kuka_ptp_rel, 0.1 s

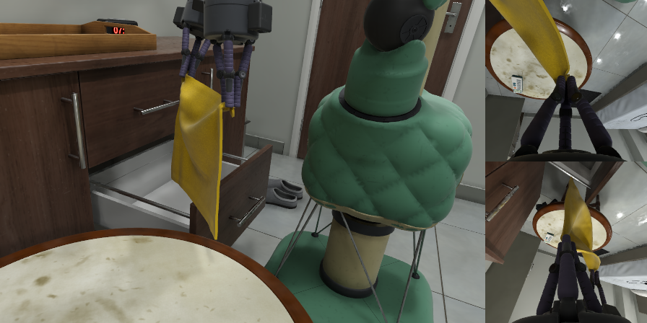R joints -46 44 10 92 6 29 72, 402 301 795, 2 43 -90, -52 -77 -38, 6. L joints 35 -31 44 112 -38 51 128, 233 433 791, -14 16 -98, -67 -74 -2, 5. Torso joints 24. Camera 2 898 912, 36 -84 -40, -90 -43 9

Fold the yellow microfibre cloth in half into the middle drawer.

R: PTP_REL {A1 0.88, A2 -2.12, A3 -0.06, A4 1.48, A5 -2.75, A6 2.19, A7 3.53}
R: GRIP(0.0)
L: PTP_REL {A1 -2.86, A2 0.79, A3 -0.38, A4 -0.79, A5 0.97, A6 0.91, A7 -0.56}
L: GRIP(3.9)
